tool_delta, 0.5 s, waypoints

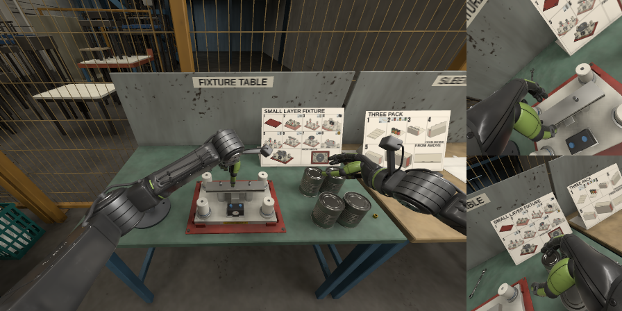R 303 347 407, -61 57 55, 67 0 74, 63, tips 15 8 124, 24 86 125, 7 86 125, -10 40 66, -21 39 60. L -2 423 444, -2 100 -3, 0 -3 -100, 56, tips 15 -11 124, 24 -82 126, 6 -83 126, -10 -40 66, -22 -39 60. Base. Camera 583, 0 60 80, 100 0 0

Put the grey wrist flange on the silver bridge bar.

R501499500500500500501t500500500i500500500m500500500r500500500l500500500 L311515506501501498506t500504500i500497500m500496500r500500500l500500499 B500500500
